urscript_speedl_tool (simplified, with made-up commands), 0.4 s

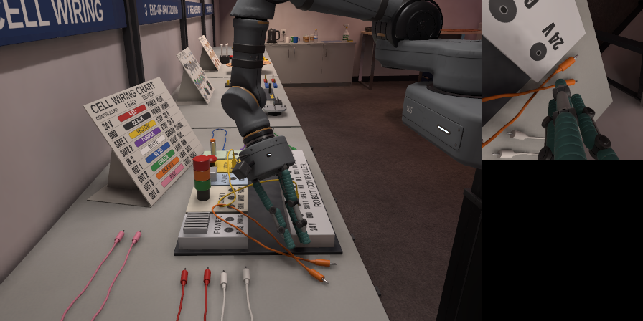R 103 417 624, 34 82 -46, 94 -29 18, 23. Base. Camera 475, -1 37 93, 100 2 0

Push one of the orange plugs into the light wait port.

speedl(in_tool([-0.016, 0.007, 0.049, -0.16, -0.20, -0.04]), a=5)
rq_move(209)
set_base([0.000, 0.000, 0.000])
